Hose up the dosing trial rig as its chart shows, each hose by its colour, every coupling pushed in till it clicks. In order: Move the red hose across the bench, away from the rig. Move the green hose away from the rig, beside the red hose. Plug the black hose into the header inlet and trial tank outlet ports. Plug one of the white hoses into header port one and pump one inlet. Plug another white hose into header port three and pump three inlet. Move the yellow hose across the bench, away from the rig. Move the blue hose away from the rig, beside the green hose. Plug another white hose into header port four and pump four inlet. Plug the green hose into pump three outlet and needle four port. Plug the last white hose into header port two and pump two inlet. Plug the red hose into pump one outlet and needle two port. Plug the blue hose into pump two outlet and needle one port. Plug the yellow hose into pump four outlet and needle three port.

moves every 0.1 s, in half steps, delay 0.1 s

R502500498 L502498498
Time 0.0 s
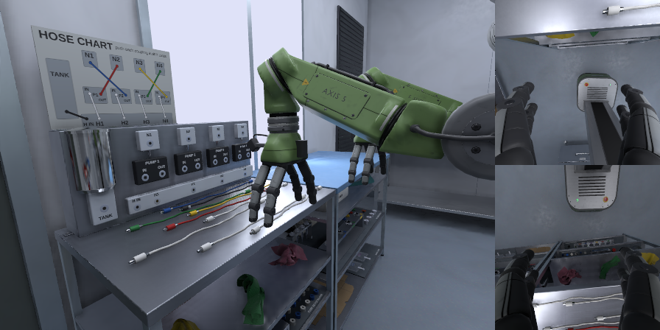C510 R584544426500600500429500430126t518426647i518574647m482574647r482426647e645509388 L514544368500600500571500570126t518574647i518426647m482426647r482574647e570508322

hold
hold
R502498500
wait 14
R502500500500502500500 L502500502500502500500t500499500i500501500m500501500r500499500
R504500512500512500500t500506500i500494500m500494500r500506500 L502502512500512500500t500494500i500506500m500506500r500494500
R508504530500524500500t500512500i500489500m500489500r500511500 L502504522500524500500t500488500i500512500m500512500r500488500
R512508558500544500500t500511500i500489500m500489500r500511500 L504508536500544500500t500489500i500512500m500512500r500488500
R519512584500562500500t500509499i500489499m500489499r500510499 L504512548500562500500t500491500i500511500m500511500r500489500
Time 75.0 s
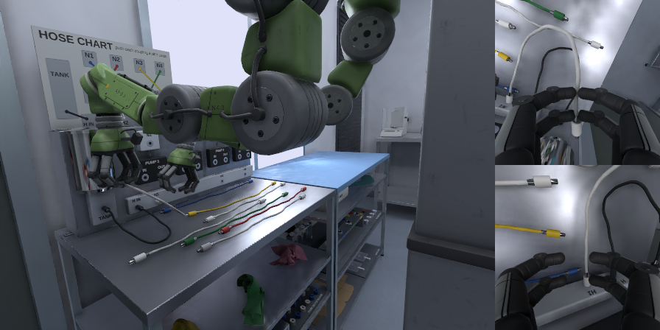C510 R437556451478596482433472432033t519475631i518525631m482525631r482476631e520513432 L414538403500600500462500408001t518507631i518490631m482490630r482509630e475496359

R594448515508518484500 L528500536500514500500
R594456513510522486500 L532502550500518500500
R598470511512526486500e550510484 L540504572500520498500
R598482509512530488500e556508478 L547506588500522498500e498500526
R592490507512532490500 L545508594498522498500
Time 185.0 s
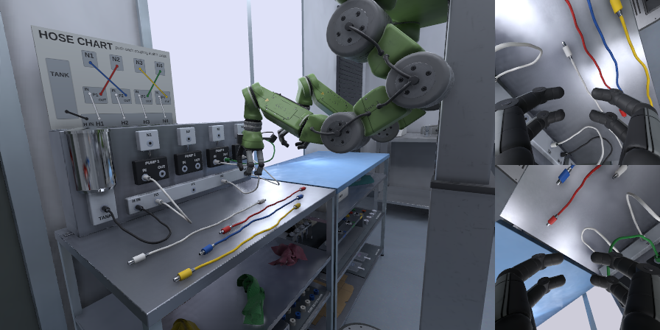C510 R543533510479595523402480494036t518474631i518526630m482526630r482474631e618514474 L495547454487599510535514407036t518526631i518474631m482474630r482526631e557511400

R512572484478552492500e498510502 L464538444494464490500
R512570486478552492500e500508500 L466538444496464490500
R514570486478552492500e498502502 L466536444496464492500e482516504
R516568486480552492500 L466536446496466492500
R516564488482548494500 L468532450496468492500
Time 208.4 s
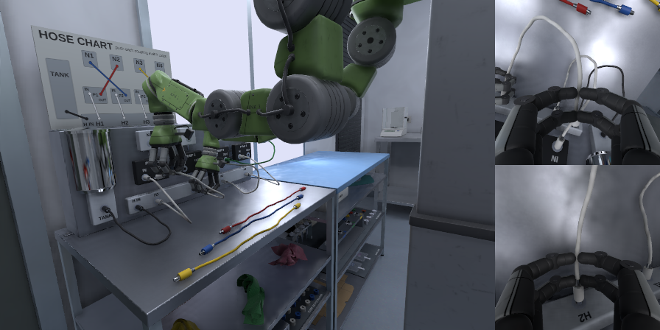C510 R452569478481594473438467429001t518491631i518508630m482510630r482491630e531504457 L437538431500600500466500406001t519509631i518492631m482494629r482506628e491497379

hold
hold
hold
R490494510
R486492514t500509494i500486491m500487492r500513492e480490512
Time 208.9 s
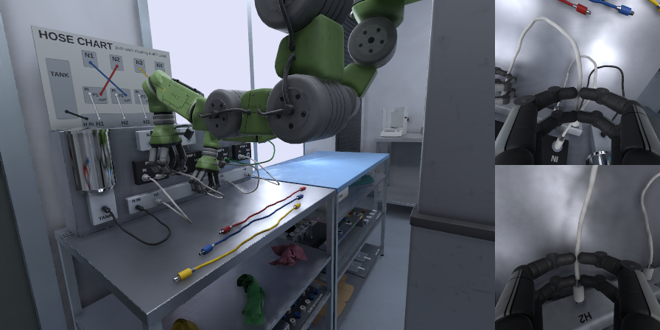C510 R451569478480594473438467429001t518491631i518508630m482510630r482490630e531504457 L437538431500600500466500406001t519509631i518492631m482494629r482506628e491497379

R486492516t500512492i500482488m500483489r500517489e482492512
R486490516e486492510
R486488516t500512492i500482488m500483489r500517489e488488508
Rt500512492e488488510
hold
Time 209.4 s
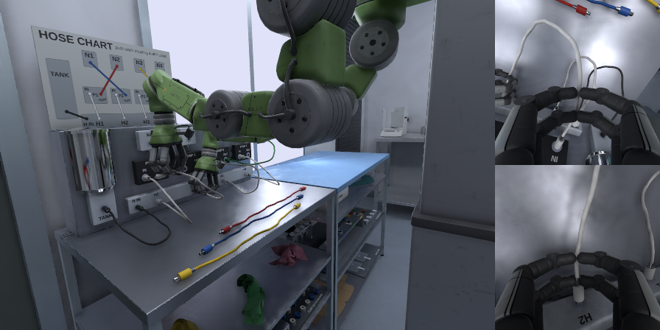C510 R451570479481594473438467429000t518491631i518508630m482508630r482491630e529504458 L438538430500600500466500406001t519509631i518492631m482494629r482506628e491497379

Ri500481488 L500500502
hold
R492484512t500513492
R502484504t500513491r500518489
R510484498
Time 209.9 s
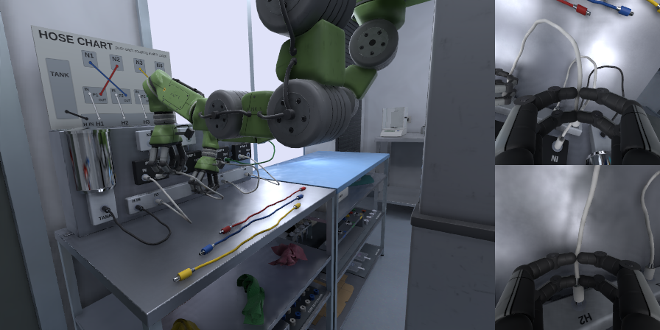C510 R451569478480594473438467429000t518492631i518508631m482508630r482491630e530505457 L438538431500600500466500406001t519509631i518492631m482494629r482506628e491497379

R508490498i500481487
hold
R502498500t500511493i500483489m500485491r500516491
R500496502t500513491i500481487m500483489r500518489
R498496504
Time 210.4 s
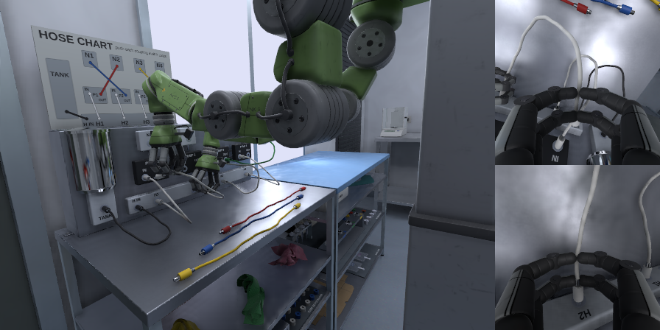C510 R452568479480594474438467429000t518492631i518508631m482509630r482491630e532506456 L437538431500600500466500406001t519509631i518492631m482494629r482506628e491497379

R496498504
hold
hold
R492498508
R486500512
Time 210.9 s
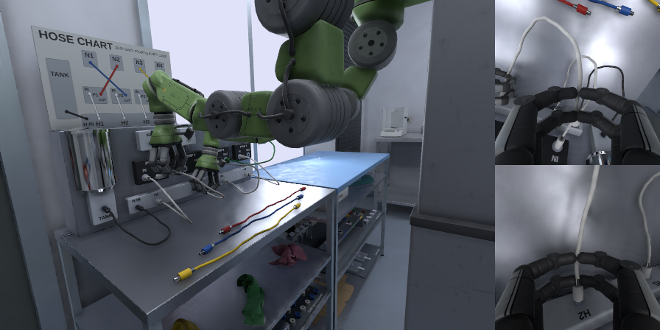C510 R452568479480594473438467429000t518492631i518508631m482509630r482491630e531505457 L438538431500600500466500406001t519509631i518492631m482494629r482506628e491497379

R484496514
R484492516
hold
hold
hold
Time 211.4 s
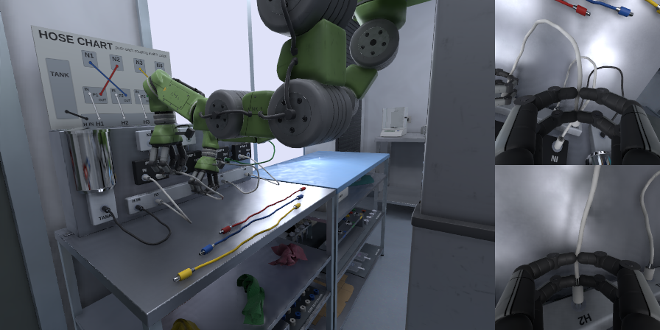C510 R451569478481594473438467429000t518492631i518508631m482509630r482491630e529504457 L438538430500600500466500406001t519509631i518492631m482494629r482506628e491497379

hold
Rr500519488
R488486516
R498488508504500504500
R506492502504502504500
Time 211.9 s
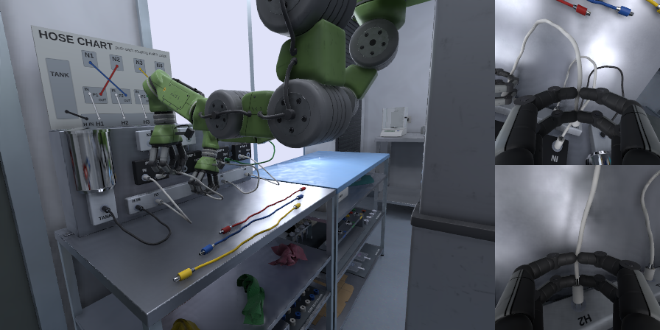C510 R451569478480594474438467429000t518492631i518508631m482509630r482491631e529505457 L438538430500600501466500406001t519509631i518492631m482494629r482506628e491497379

R504496502502502502500
R500498504
R492496508
R486494514
R486492516
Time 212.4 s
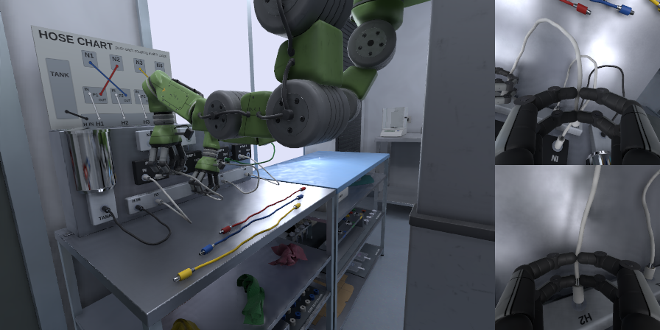C510 R451570478479594475438467429000t518492631i518507631m482509630r482491630e532507456 L438538431500600501466500406001t519509631i518492631m482494629r482506628e491497379

R486490518
hold
hold
Rm500482488
hold
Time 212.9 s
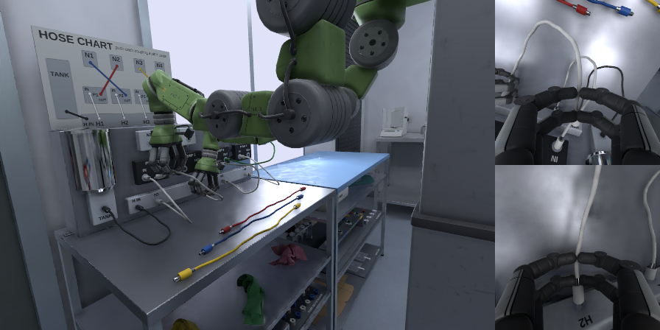C510 R451570478479594474437467429000t518492631i518507631m482509630r482491631e530506457 L438538430500600500466500406001t519509631i518492631m482494629r482506628e491497379

hold
R496484512
R506484504
R508486502
R502492502
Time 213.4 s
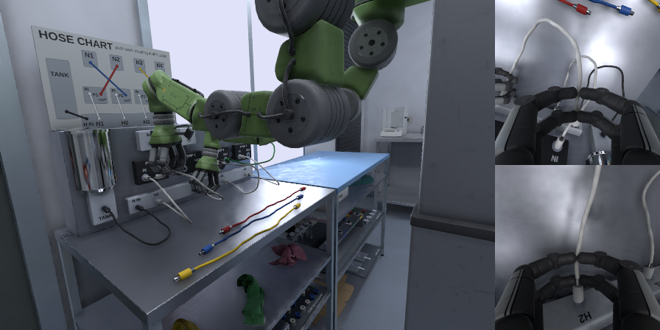C510 R451569478478594475438467429000t518492631i518507631m482509630r482491631e532507456 L438538431500600500466500406001t519509631i518492631m482494629r482506628e491497379

R494496506
R488494512
R486492516
R486492518
hold
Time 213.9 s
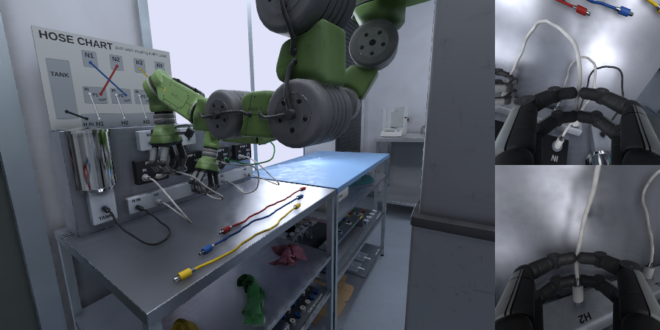C510 R451569478479594475437467429000t518492631i518507631m482509630r482491631e531506457 L438538430500600501466501406001t519509631i518492631m482494629r482506628e491497379

hold
hold
Ri500481487
R488486518
R490486516
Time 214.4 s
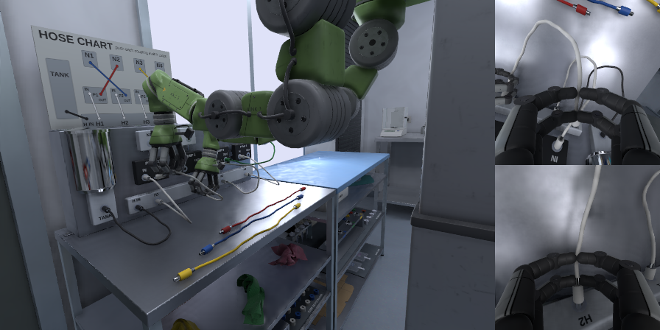C510 R451570478479594475437467429000t518492631i518507631m482509630r482491631e531506457 L438538430500600501466500406001t519509631i518492631m482494629r482506628e491497379

R498488510504500504500
R506492502506502506500
R504496502
R500498504
R492496508
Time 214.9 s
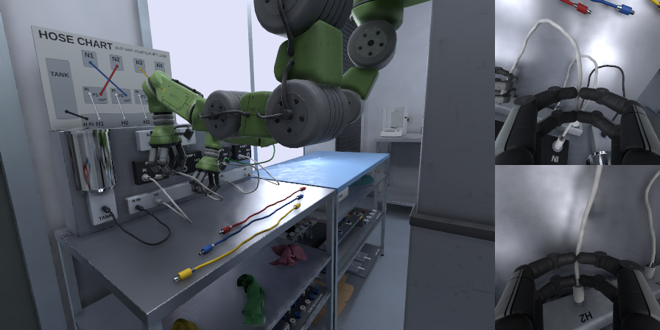C510 R451570479477595477438467429000t518492631i518507631m482509630r482491631e534509455 L437538431500600500466500406001t519509631i518492631m482494629r482506628e491497379

R488494514
R486492516
R486492518
hold
hold
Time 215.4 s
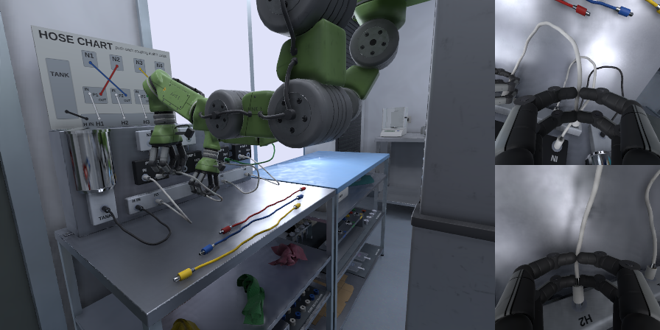C510 R451570478477595477437467429000t518492631i518507631m482509630r482491631e532508456 L438538430500600501466501406001t519509631i518492631m482494629r482506628e491497379

hold
hold
hold
R500482508i500481487
R510480500
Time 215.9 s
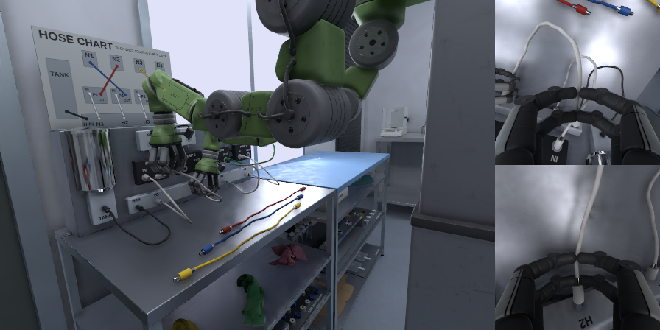C510 R451571478477595477438468429000t518492632i518507631m482509630r482491631e532508456 L438538430500600501466501406001t519509631i518492631m482494629r482506628e491497379

R506486500500500502500
R500494504
R492496508
R486494514
R484492516
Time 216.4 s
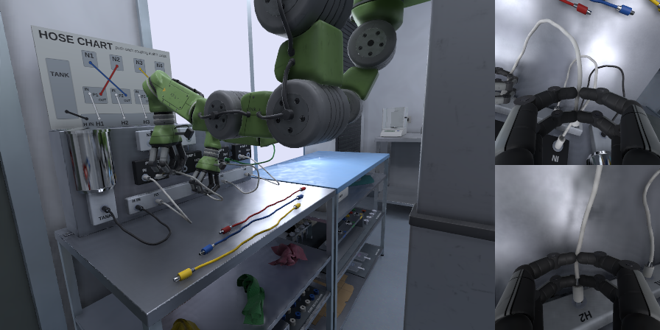C510 R451569478477594477438467429000t518492631i518507631m482509630r482491631e533509455 L438538431500600501466500406001t519509631i518492631m482494629r482506628e491497379

R484492518
hold
hold
hold
hold
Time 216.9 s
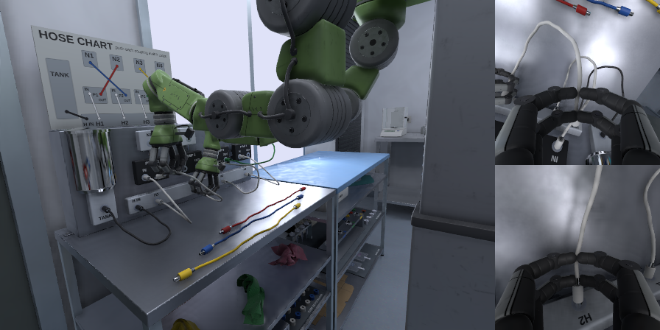C510 R451570478477594476437467429000t518492631i518507631m482509630r482491631e532508456 L438538430500600500466500406001t519509631i518492631m482494629r482506628e491497379

R490486518
R496484512
R504484508
hold
R496494508
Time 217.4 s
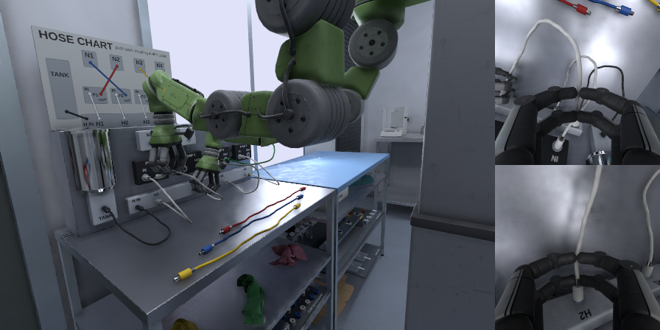C510 R452569479476594477438467429000t518492632i518507631m482509630r482491631e533509455 L437538431500600500466500406001t519509631i518492631m482494629r482506628e491497379

R490494510
R486492514
R486492518
R486492518
R486490518
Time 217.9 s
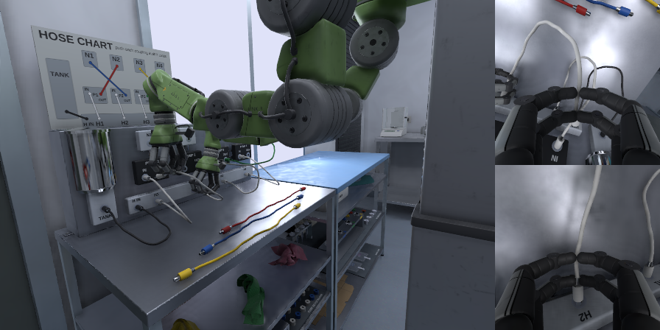C510 R451569479477594476438467429000t518492632i518507631m482509630r482491631e532508456 L438538430500600501466501406001t519509631i518492631m482494629r482506628e491497379

R486490518
hold
hold
R488486518
R496484512500498500500
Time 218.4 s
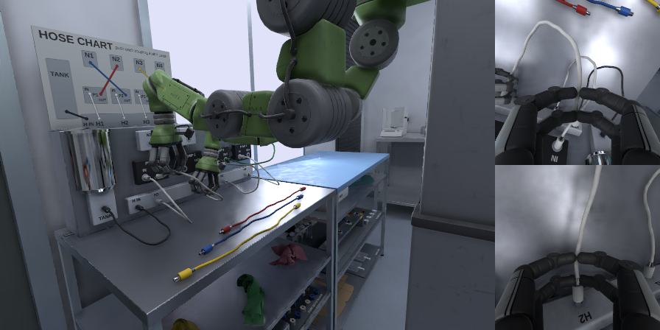C510 R451569478477594476438467429000t518492632i518507631m482509630r482491631e532508456 L438538430500600501466501406001t519509631i518492631m482494629r482506628e491497379

R502482508498498498500
hold
R496494508
R490492512
R486492516
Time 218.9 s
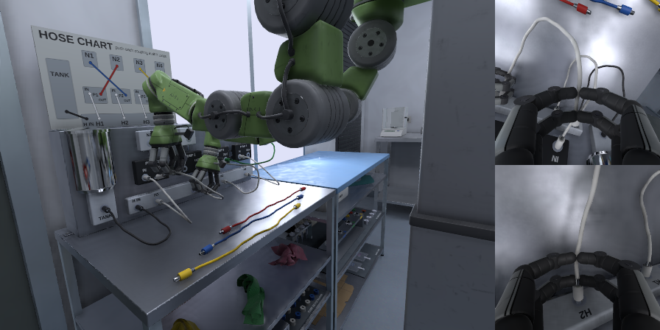C510 R452568479478594475438467429000t518492632i518507631m482509630r482491631e532507456 L437538431500600500466500406001t519509631i518492631m482494629r482506628e491497379

R486492518
R484492518
hold
R486492518
R486490518
